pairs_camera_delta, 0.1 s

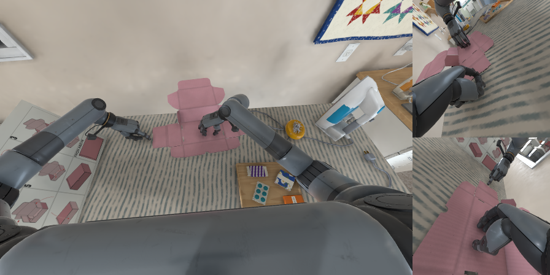R 18 -23 747, 1 50 86, -100 -7 5, 29, tips 17 24 124, 26 70 125, 6 70 124, -15 70 121. L -343 3 740, -2 51 86, -99 14 -10, 0, tips 35 -77 94, 30 -110 121, 6 -40 64, -13 -38 59. Base. Head -5 59. Camera 1553, 0 -52 -86

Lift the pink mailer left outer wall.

R: position x=+2 y=+7 z=+12 rotation rx=-0.3 ry=+0.6 rz=-0.1 grip=+9 thumb thumb_x=+0 thumb_y=-5 thumb_z=+1 index index_x=+1 index_y=+8 index_z=+1 middle middle_x=+0 middle_y=-1 middle_z=+1 ring ring_x=+0 ring_y=+0 ring_z=+0 | L: position x=+0 y=+1 z=+6 rotation rx=-0.1 ry=+0.0 rz=+0.0 thumb thumb_x=+0 thumb_y=+0 thumb_z=+0 index index_x=+0 index_y=-1 index_z=+0 middle middle_x=+0 middle_y=+0 middle_z=+0 ring ring_x=+0 ring_y=+0 ring_z=+0 | base forward=+0 left=+0 turn_left=+0.0 | head pan=+0.1 tilt=-0.1
